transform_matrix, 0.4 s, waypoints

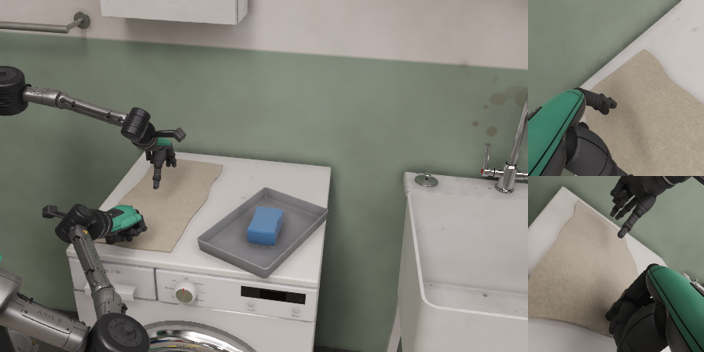R 454 44 15, 31 16 -94, 83 44 35, 0, tips 21 44 80, 17 48 125, 6 44 74, -10 40 66, -23 39 60. L 626 197 69, 3 2 -100, -73 -68 -3, 96, tips 15 12 123, 24 -106 124, 6 -106 125, -10 -40 66, -21 -39 60. Camera 83 -991 788, 52 70 -49, 81 -58 3
right matrix: -0.464 0.830 0.309 0.454 0.886 0.435 0.159 0.044 -0.002 0.348 -0.938 0.015; gripper: 0.000; thumb: 0.021 0.044 0.080; index: 0.017 0.048 0.125; middle: 0.006 0.044 0.074; ring: -0.010 0.040 0.066; little: -0.023 0.039 0.060
left matrix: 0.685 -0.728 0.027 0.626 -0.729 -0.684 0.018 0.197 0.005 -0.032 -0.999 0.069; gripper: 0.096; thumb: 0.015 0.012 0.123; index: 0.024 -0.106 0.124; middle: 0.006 -0.106 0.125; ring: -0.010 -0.040 0.066; little: -0.021 -0.039 0.060

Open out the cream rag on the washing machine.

right matrix: -0.464 0.832 0.305 0.451 0.886 0.437 0.158 0.042 -0.002 0.343 -0.939 0.013; index: 0.017 0.046 0.124; middle: 0.006 0.044 0.075; little: -0.022 0.039 0.060
left matrix: 0.685 -0.728 0.018 0.625 -0.728 -0.685 0.018 0.196 -0.001 -0.025 -1.000 0.069; thumb: 0.015 0.011 0.123; middle: 0.006 -0.107 0.125
